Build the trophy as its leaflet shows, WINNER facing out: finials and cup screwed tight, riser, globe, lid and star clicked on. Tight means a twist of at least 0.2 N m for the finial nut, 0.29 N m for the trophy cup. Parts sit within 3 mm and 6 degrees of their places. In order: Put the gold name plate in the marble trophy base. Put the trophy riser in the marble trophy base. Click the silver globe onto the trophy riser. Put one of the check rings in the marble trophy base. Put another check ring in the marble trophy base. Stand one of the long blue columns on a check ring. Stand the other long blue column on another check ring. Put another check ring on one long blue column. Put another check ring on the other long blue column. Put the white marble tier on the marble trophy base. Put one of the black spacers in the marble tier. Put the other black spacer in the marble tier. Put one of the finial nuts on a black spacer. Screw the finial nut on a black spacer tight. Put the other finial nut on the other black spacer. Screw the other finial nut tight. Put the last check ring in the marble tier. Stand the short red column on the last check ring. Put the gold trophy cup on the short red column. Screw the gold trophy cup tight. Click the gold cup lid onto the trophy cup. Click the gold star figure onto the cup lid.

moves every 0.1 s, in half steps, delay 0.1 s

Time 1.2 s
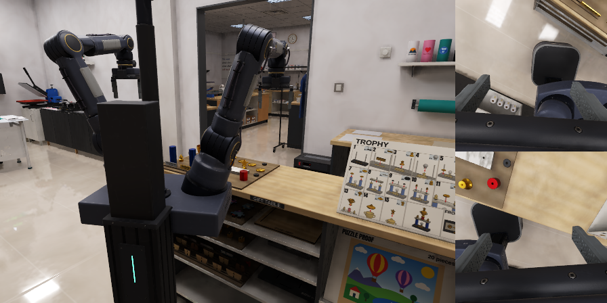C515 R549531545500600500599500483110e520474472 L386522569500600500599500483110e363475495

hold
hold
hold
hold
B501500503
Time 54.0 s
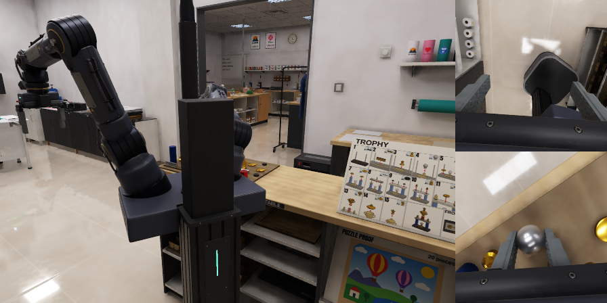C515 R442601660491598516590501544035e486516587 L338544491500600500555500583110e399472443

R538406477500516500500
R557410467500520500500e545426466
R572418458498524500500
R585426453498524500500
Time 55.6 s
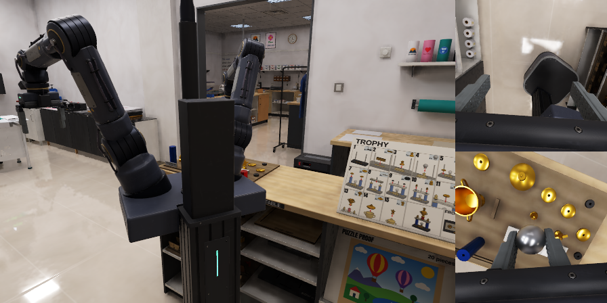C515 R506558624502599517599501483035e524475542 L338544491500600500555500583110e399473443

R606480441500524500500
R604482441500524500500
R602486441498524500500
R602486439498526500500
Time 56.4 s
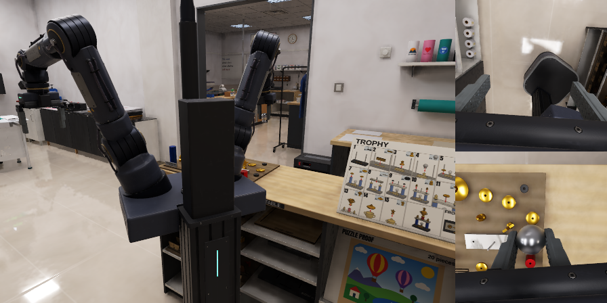C515 R548551600508599515586501450035e534472517 L338544491500600500555500583110e399473443

R604488437500526500500
R602492439500526500500
R598496443500524500500
R600498439498524498500
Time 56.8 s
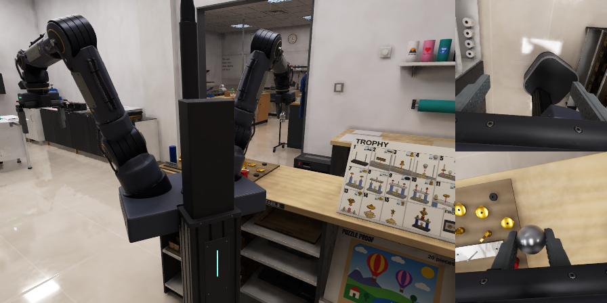C515 R569549587510599513576501435035e533472511 L338544491500600500555500583110e399473443

R604498435500526498500
R604500435500526500500
R604500439500524500500
R600500443498524500500
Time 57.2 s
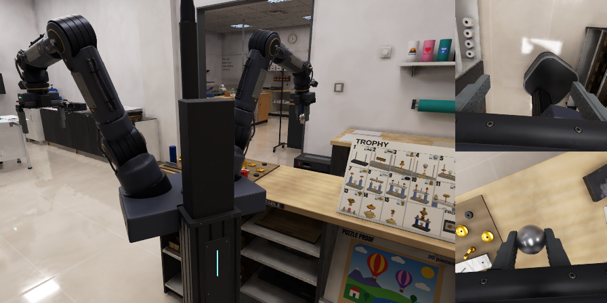C515 R590549574512599511563501422035e532471513 L338544491500600500555500583110e399473443

R596504442498524498500
R600508439500526498500
R602514439500526498500
R600518443500524498500
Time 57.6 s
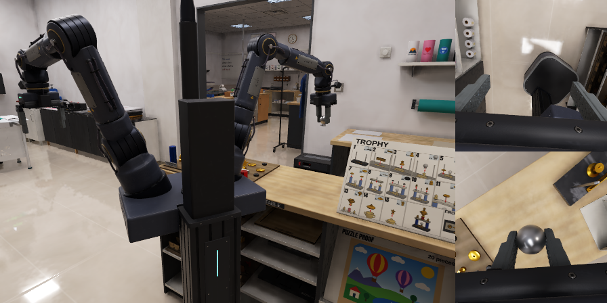C515 R611550562513599508548500413035e532473530 L338544491500600500555500583110e399473443

R595522446500524500500
R596528442500524500500
R594534438500524498500
R588548440500526498500
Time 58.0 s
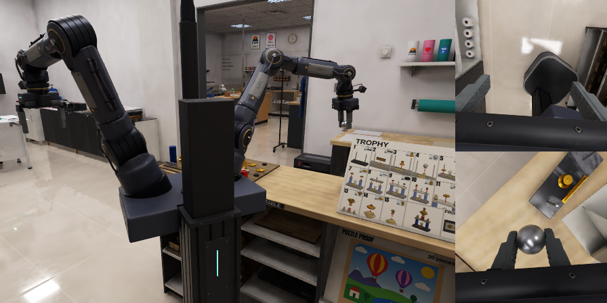C515 R631555551514599505533500405035e546486548 L338544491500600500555500583110e399473443

R581562447500526498500
R572574456500524498500
R564580464500524498500
R551590468500526498500
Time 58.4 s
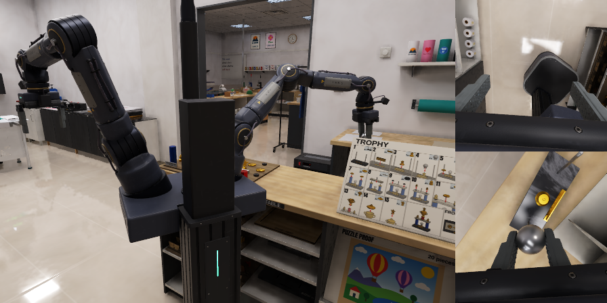C515 R649567540515599502516500401035e563501550 L338544491500600500555500583110e399473443

R540594476500522498500
R526596484500516500500
R515586493500508500500
R506566499500504498500
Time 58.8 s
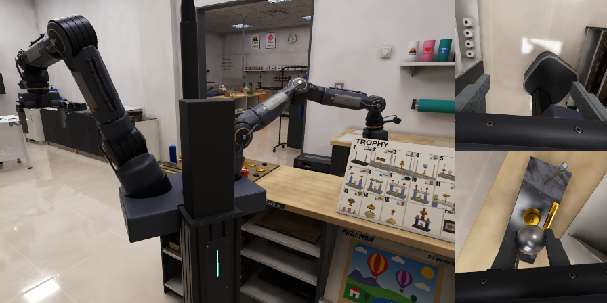C515 R658589535515599500500500400035e574517549 L338544491500600500555500583110e399473443

R500548498
R498522500
hold
hold
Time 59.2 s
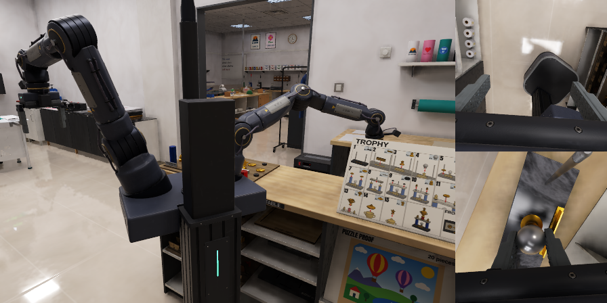C515 R659598534516599500499500400035e575520549 L338544491500600500555500583110e399473443

hold
hold
hold
R498498502
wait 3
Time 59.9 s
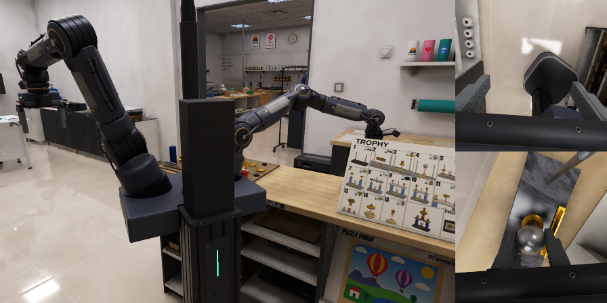C515 R659598535516599500499500400035e575520549 L338544491500600500555500583110e399473443

R498500496
R497504494502500500500
R497508494
R498508496
R498512500
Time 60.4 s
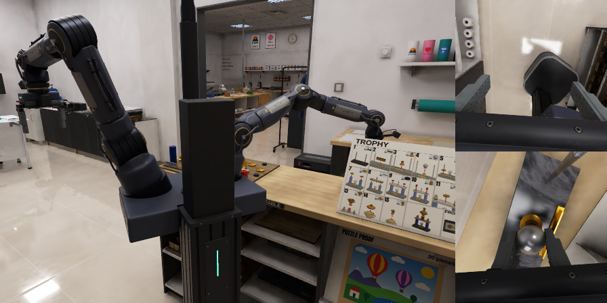C515 R658599534516599500499501400035e575520549 L338544491500600500555500583110e399473443

R498516500
R498518498
R500514496
R498512496
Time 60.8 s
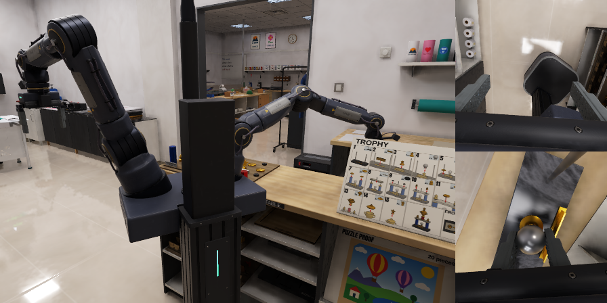C515 R659601534516599501499501400035e576521549 L338544491500600500555500583110e399473443

R500510496
R500508496
R500504496
hold
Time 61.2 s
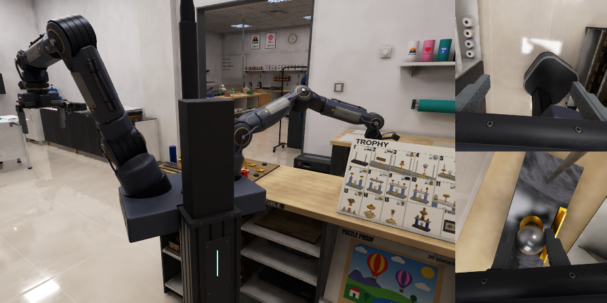C515 R659601534516599500499501400035e576522549 L338544491500600500555500583110e399473443

hold
hold
R500504496500500500509
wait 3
R501502494500500502509
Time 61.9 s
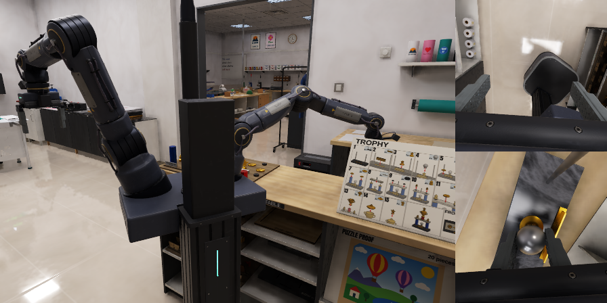C515 R659602534516599501499501400036e576521549 L338544491500600500555500583110e399473443

hold
R501502494498502500500
R499500494498502498509
hold
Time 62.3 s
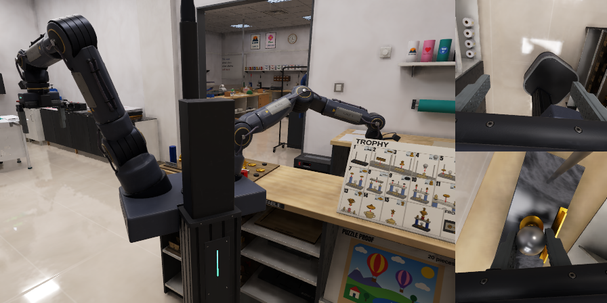C515 R659602534515599501499501400037e576522549 L338544491500600500555500583110e399473443

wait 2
R498496496
R498494496
R498492496
Re502506504
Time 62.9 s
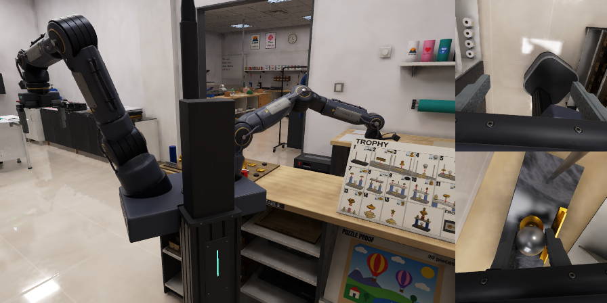C515 R659602534516599501499501400037e576521549 L338544491500600500555500583110e399473443

hold
hold
R500494496500500500515
R500494496500500500512
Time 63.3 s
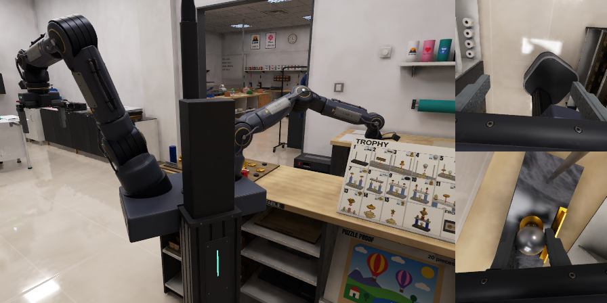C515 R659602534516599500499501400037e576522549 L338544491500600500555500583110e399473443

hold
hold
hold
hold
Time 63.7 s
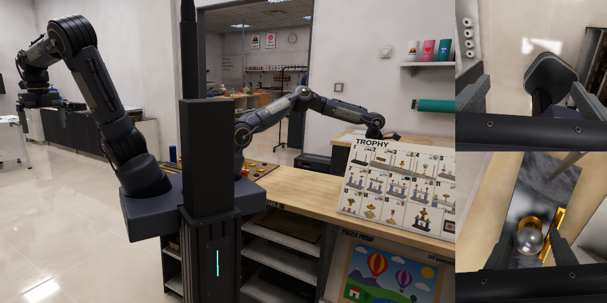C515 R659601534515599500499501400049e576522549 L338544491500600500555500583110e399473443

R498494500
R498470498
R498440498
R498406500
R498388502
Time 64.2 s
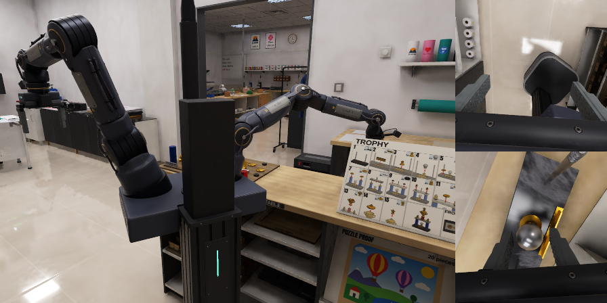C515 R659595534516599500499501400049e575519548 L338544491500600500555500583110e399473443

R498384500
R498398496e493476485
R501422494
R500448496
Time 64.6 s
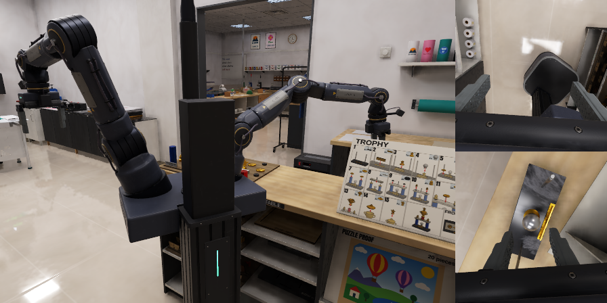C515 R659573534516599500499501400049e572511546 L338544491500600500555500583110e399473443

R500474498
hold
hold
hold
